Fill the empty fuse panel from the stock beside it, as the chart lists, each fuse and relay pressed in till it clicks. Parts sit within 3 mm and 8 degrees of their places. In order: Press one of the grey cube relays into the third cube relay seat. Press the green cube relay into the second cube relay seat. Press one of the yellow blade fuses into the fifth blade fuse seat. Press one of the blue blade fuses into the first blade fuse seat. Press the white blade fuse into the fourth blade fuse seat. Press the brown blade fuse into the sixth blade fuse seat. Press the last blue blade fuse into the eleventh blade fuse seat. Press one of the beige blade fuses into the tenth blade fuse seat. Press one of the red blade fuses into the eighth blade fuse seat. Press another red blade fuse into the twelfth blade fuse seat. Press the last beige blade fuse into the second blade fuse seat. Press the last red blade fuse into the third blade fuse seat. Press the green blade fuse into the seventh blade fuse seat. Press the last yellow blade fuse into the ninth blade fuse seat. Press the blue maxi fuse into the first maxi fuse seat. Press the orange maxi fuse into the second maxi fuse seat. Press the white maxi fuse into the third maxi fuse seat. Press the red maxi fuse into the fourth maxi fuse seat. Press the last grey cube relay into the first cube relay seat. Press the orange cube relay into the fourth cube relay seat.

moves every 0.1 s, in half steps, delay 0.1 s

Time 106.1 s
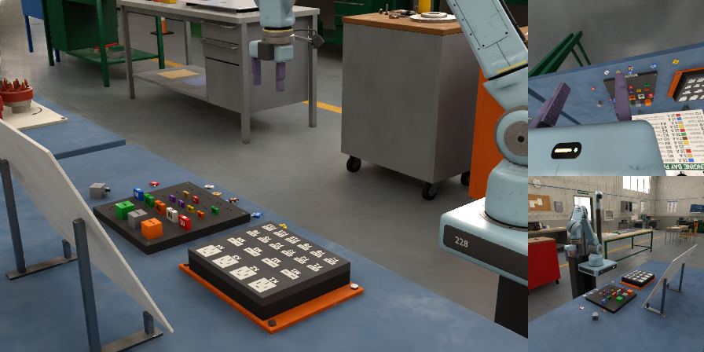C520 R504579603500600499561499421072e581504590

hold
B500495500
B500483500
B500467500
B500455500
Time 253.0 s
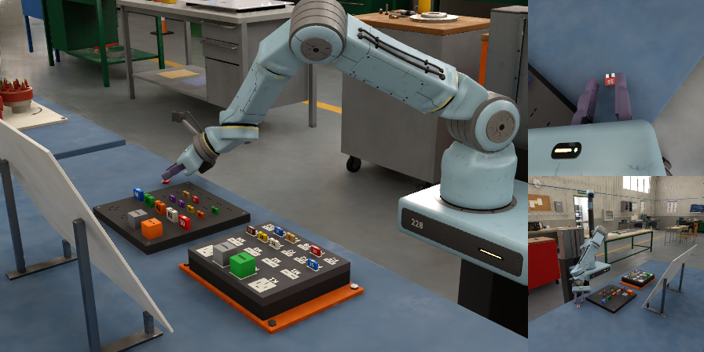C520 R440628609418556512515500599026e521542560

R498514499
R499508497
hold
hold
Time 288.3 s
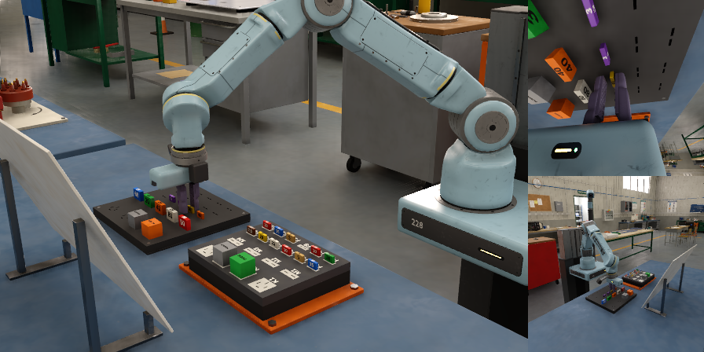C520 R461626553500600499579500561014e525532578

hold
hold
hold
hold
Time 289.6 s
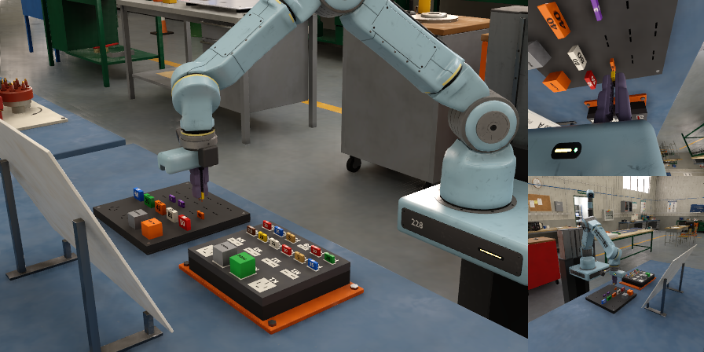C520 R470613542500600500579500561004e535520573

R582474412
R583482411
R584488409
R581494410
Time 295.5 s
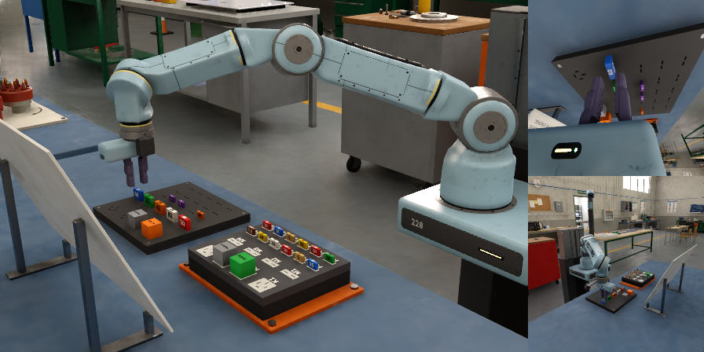C520 R432619571500600499579500561018e512556583

R500526500
R498520499
R498514496
hold
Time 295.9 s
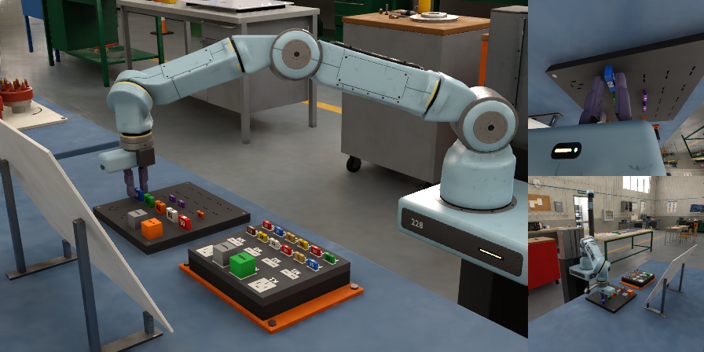C520 R432624571500600499579500561018e511558583

hold
R500500500
hold
hold
R500500500500500500482
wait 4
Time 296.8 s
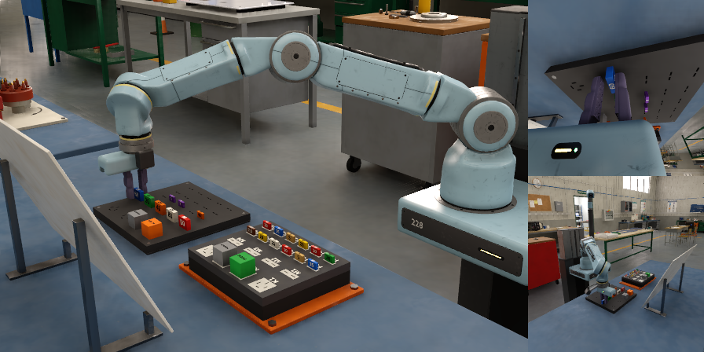C520 R432625571500600499579500561018e511558582

hold
hold
hold
hold
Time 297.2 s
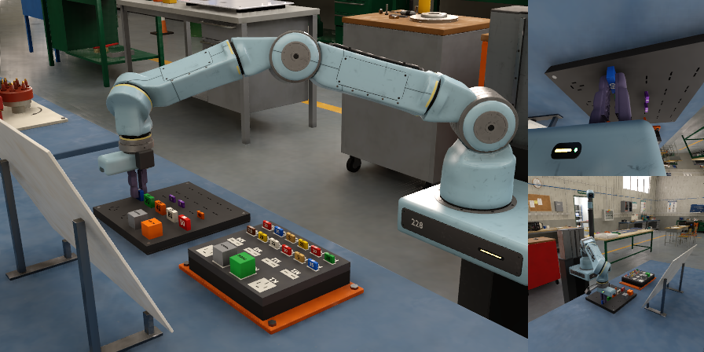C520 R432625571500600499579500561008e511558582

hold
R500492500
R500478500
R509468501
R527466503
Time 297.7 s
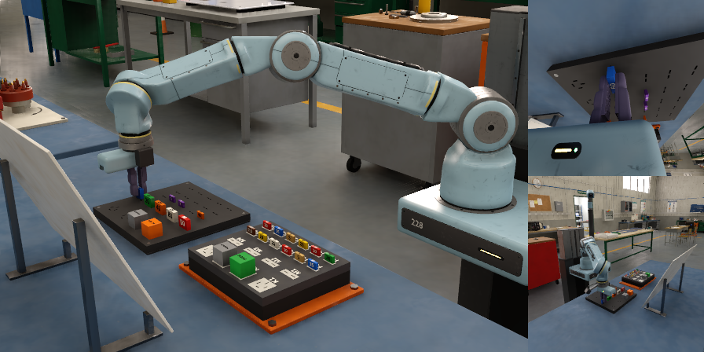C520 R433621571500600499579500561008e512556582

R549466493
R567464474
R577462457
R584464442
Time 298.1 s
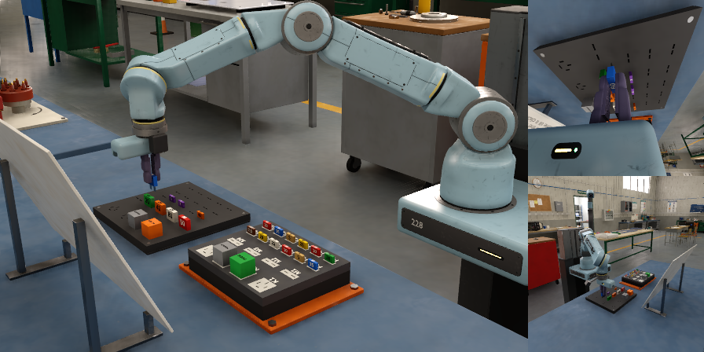C520 R444614568500600499579500561008e522537584

R588470428
R587474420
R585478414
R582482412
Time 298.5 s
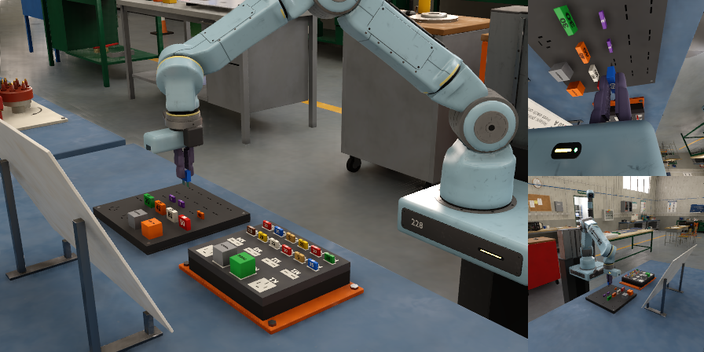C520 R463608552500600500579500561008e534521577

R580484408
R577486405
R577490402
R574492403
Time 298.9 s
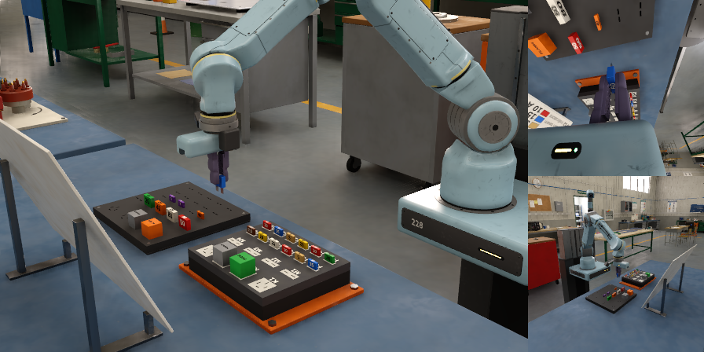C520 R481605532500600500579500561008e543514568

R569494404
R567498398
R564500396
R562504392
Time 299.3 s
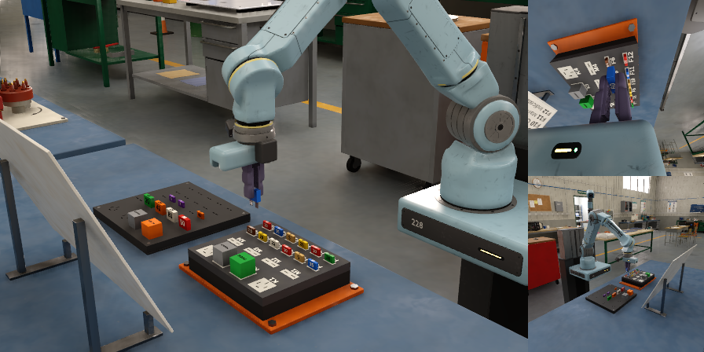C520 R499604508500600500579500561008e549512557

R555510391
R545518396
R532522402
R513528420
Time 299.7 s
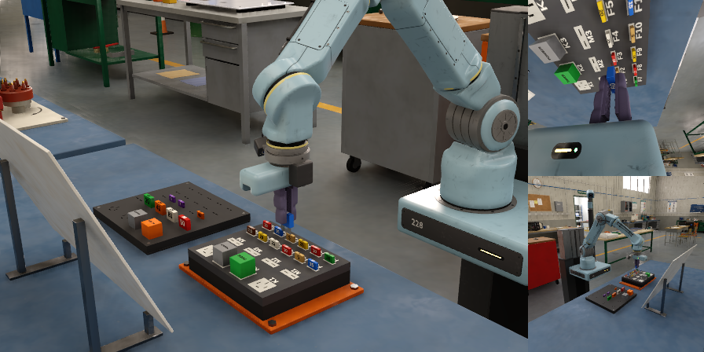C520 R509607486501600500579499561008e550517544

R497530438
R487526465
R487518483
R492508495
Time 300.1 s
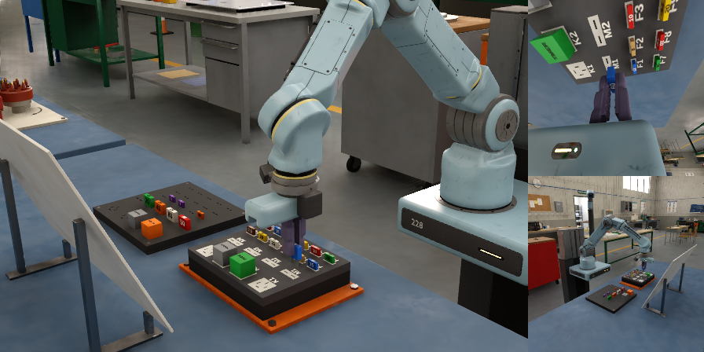C520 R508613477501600500579499561008e547524537

R495502497
R498500499
hold
hold
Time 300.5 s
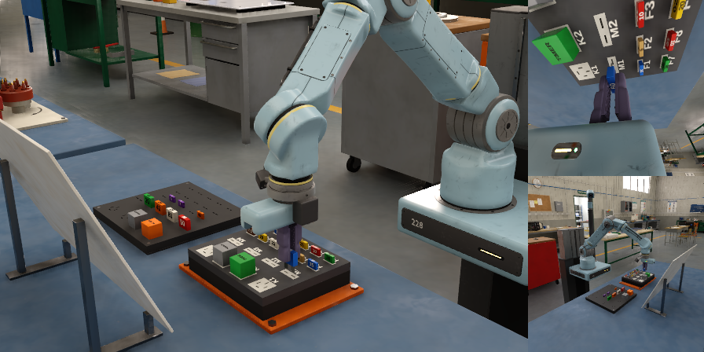C520 R507613476501600500579500561008e547524536

hold
R500504500
R499506502
R499508502
R500508500
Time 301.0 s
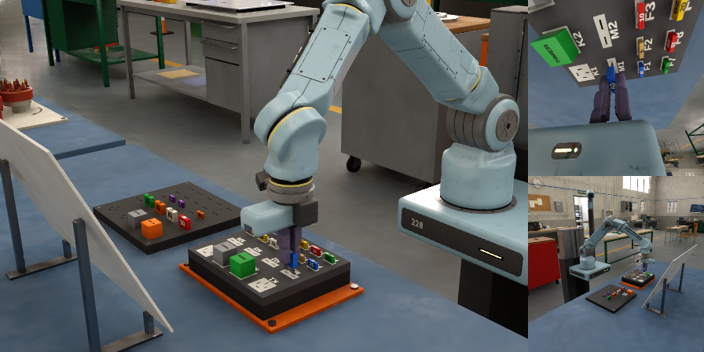C520 R507614476501600500579500561008e546524536

R500510500
R500512500
hold
hold
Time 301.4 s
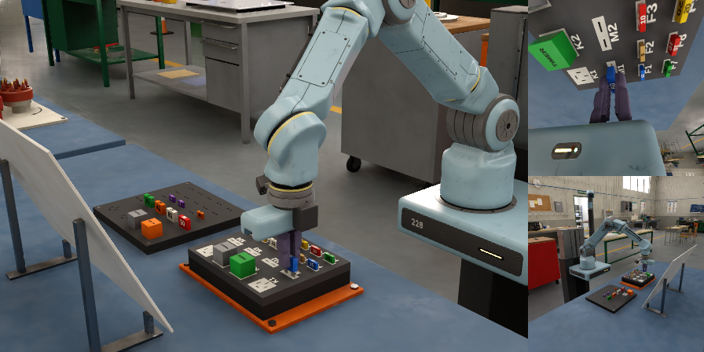C520 R507616476501600500579500561008e546525536

R500504500
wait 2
R500512500
R500518500
R500524500
R500526500
